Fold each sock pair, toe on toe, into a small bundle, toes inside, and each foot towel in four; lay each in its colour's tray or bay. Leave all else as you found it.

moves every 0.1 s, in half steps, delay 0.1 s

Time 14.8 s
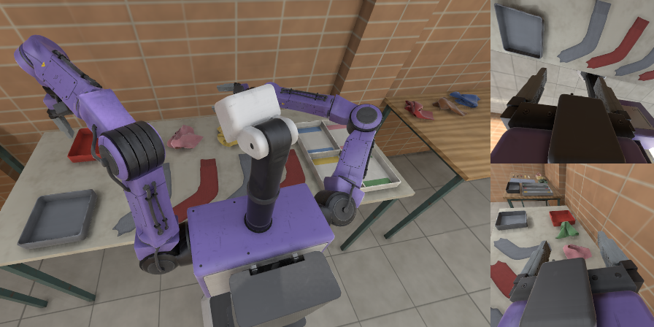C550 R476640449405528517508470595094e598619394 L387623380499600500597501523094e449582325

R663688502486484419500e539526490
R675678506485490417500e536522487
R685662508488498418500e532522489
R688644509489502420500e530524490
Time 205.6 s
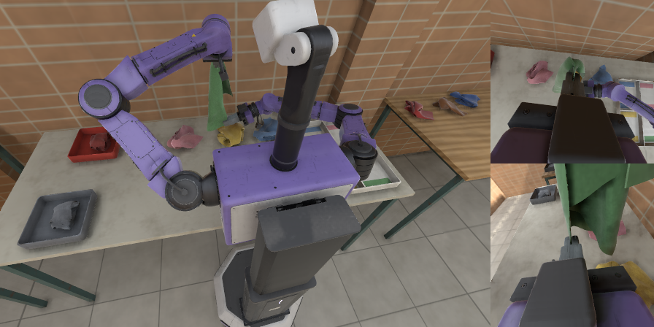C550 R480672456409535477475500597002e605643432 L476606458491571570600503509003e415590372

hold
hold
hold
hold
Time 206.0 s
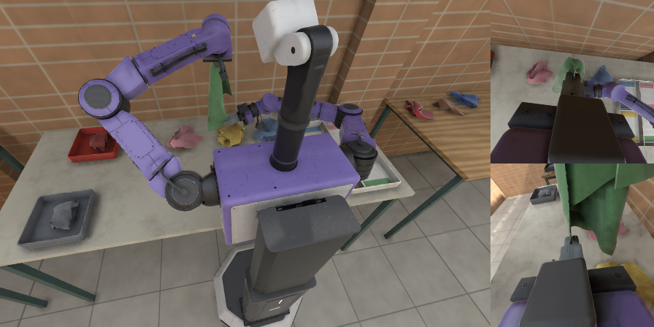C550 R480672456409535476475500597002e605643432 L476606458491571570600503509003e415590372

hold
hold
R514494498501500493500e513486499 L498504494494492490500
R527488498504502483500e520464501 L495508489488484481500
R540484497504502479500 L491512484482478473500
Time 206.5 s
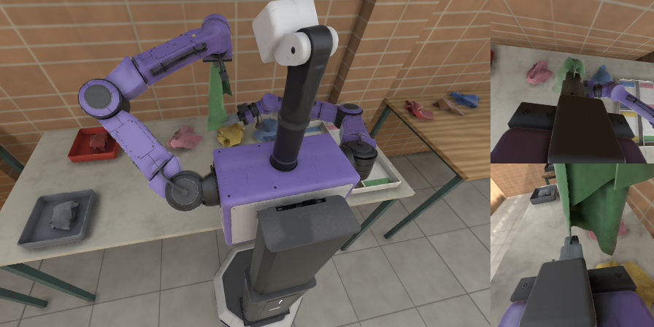C550 R481672455410537477475500597002e606640431 L476606457492573568599500512003e416590372

R546482496505500476500 L491514482482476471500
R550482497505500476500 L488516481482476471500
R550480497505500474500 L487516479482476471500
R552478496505500474500 L485518478482476471500
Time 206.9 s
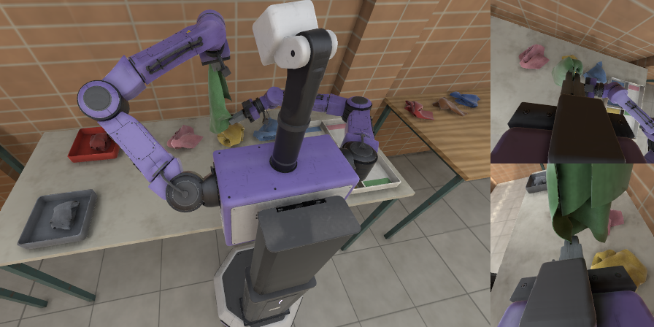C550 R488669455415548479476500597002e610633431 L475608455496580560596487525003e415590370

R554476495505500474500 L485518478482476471500
R556474494505500476500 L485520478482476471500
R559474495505500476500 L486522477482476471500
R556474494505500476500 L487522479482476471500
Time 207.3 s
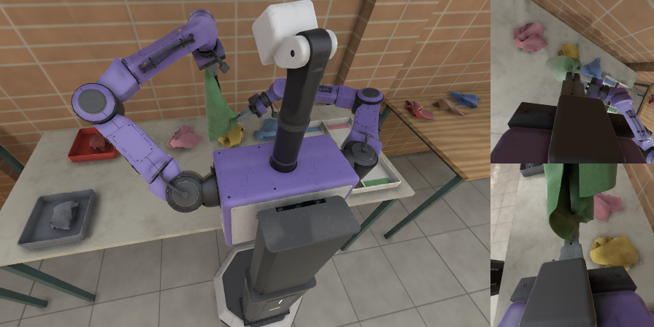C550 R498665454424562481476501597002e616621427 L472612450503587550586472542003e412591367

R554474495505500474500 L487522479482476471500e478516489
R552474496505500474500e518460482 L489524479482476471500
R551476498505500474500e517464482 L489526479480476472500
R550478497505500476500e515470483 L492530482479476474500
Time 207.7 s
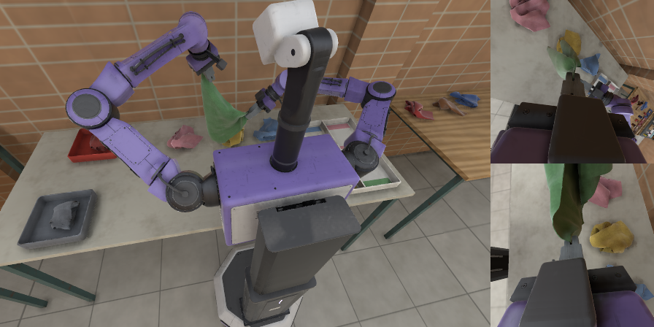C550 R507661454433572484477501597002e619615425 L470616447511590542575464556003e409593365

R553476498505500476500e513472484 L495532483478476479500
R554474495505500476500 L496540484479476481500
R556474494505500476500 L495546483477476481500
R556472494503500477500 L495550483477476481500
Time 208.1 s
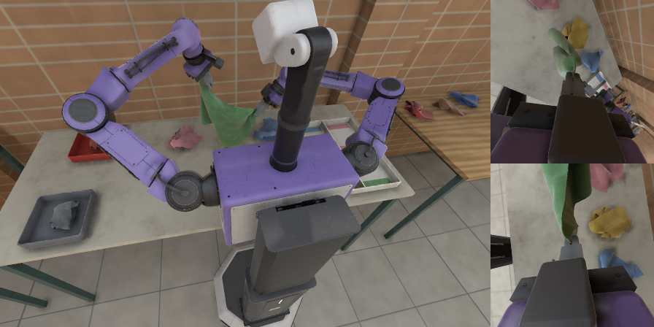C550 R516657453444581486477501597002e622610422 L469621444519593533561463570003e407595364

R555472497503500477500 L497554482477478481500
R555474497503500477500 L497556482477478481500
R556478494505500476500 L497558482477476481500
R553480493503500477500 L498556484478476483500e485526495
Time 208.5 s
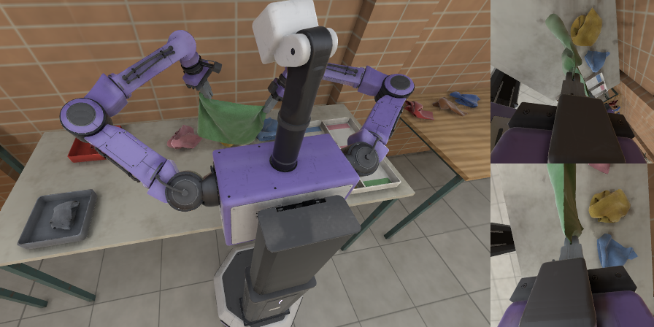C550 R525652452455589489478501598002e625605418 L468631441526594523546467583003e405598362

R550480495503500477500 L498554484478476483500e486528497
R545480494503500477500 L498550486478478483500
R540482497505500476500 L499546487477476481500
R536484498505500476500 L498540490478476483500
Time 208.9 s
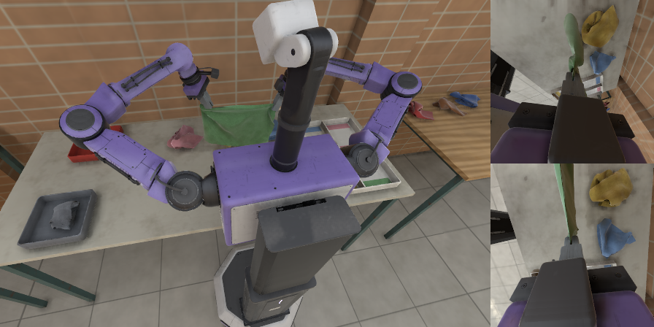C550 R534648451467594492479501598002e627602415 L468640438533593515530475592003e402602362

R530486499503500477500 L498532490479478485500
R522490500502500484500 L495522493485486489500
L494510496491492495500
hold
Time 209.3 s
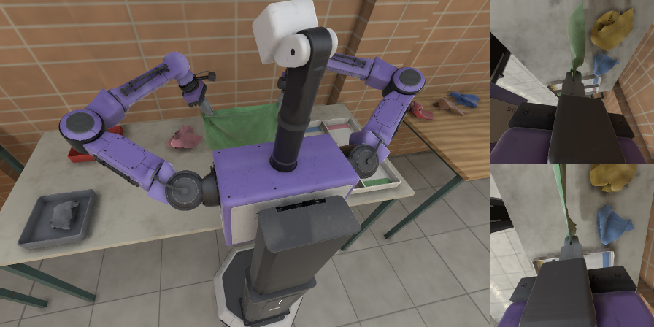C550 R539646451479598494479502598002e625597413 L469646436541591508516484597003e401605361

L496500500
hold
hold
hold
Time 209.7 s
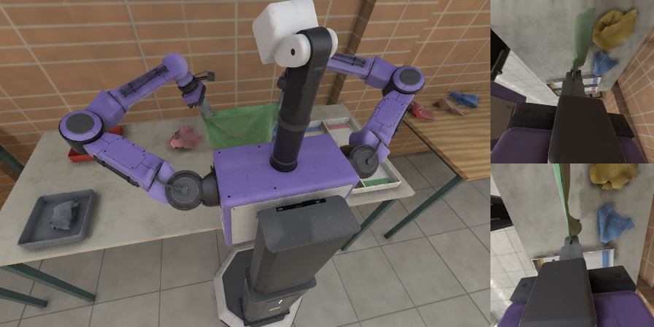C550 R540646451481598494479502598002e625597413 L469647436543590508514485598003e401605361

hold
hold
hold
hold
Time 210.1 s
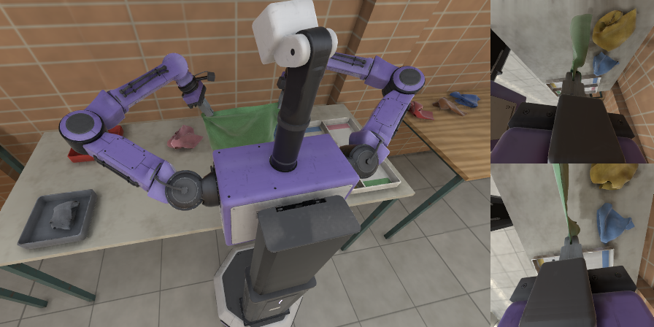C550 R539646451481598494479502598002e625597413 L469647436543590508514485598003e401605361

hold
R503512507 L493510505497494503500
R501524513 L493522509493486503500
R498536516 L493536514490478502500
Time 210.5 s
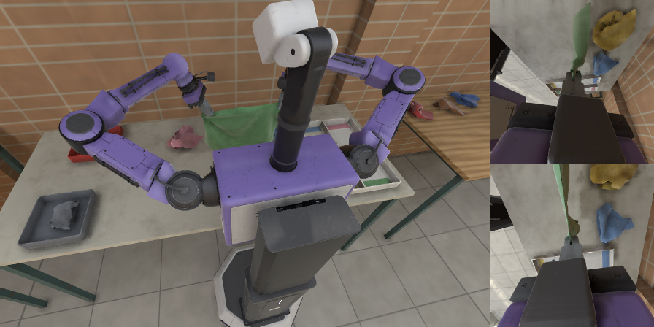C550 R539646451481598494479502598002e625597413 L469647436543590508513486598003e401605361

R497544519e495520515 L494544518489476500500
R497550519e496524517 L493548520489476500500
R499552520e498524516 L495552519489476500500
R499550518e497520514 L496550517490478502500e502512514
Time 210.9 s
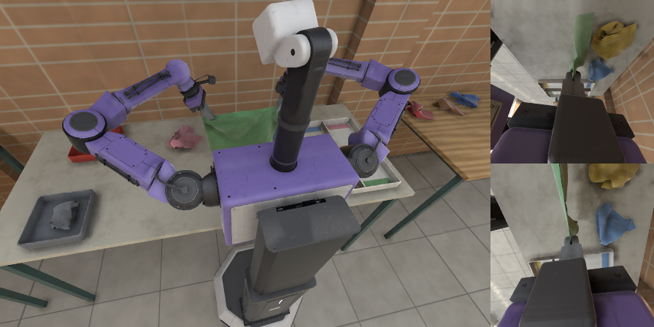C550 R539653454481598494479502598002e624600416 L469654439543590507500492600003e401606363

R500548511e498518512 L496550512492478501500
R500544500e503518507 L496544502494484500500
R502542488 L497540488
R506538478 L501536476
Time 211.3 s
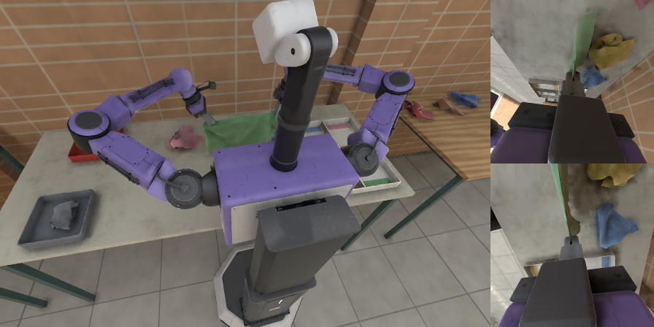C550 R538662456481598494479502598002e623603418 L469663441542590507487498599003e401608365

R509536468 L504536468
R508534462 L504538464
R509536459 L505540459
R510538457 L503540455
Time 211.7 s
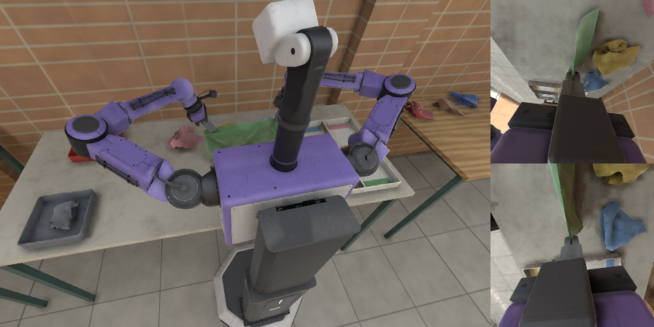C550 R539669450481598494479501598002e627606417 L470670435542590508486498599003e399611362

R512540456 L505542450
R513542452 L507544449e485524474
R511544448 L507546449
R512546445 L507546449
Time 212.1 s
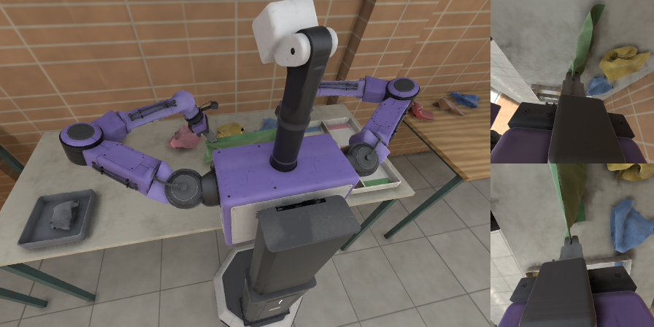C550 R541676442481598494479501598002e630609415 L471678427543590508486498599003e396615357

R513546447 L507544449
R513542447e521524489 L509542449
R513540447e520526490 L509542449
R510538451 L508538451
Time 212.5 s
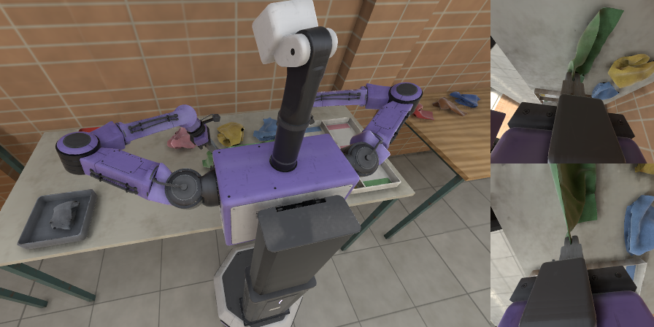C550 R543683434481598494479501598002e633611413 L473684419543590508486498599003e395617354

R510536455 L506534456
R506530461 L503528464
R504524468 L500524470
R502514480 L499516481
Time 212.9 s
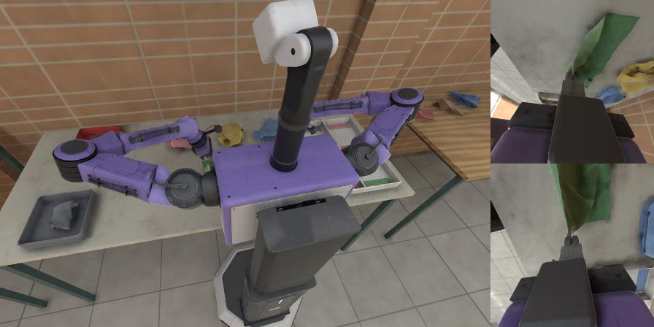C550 R544689426481598494479501598002e635614412 L475691412543590508486498599003e394620350

L498508490
hold
hold
hold
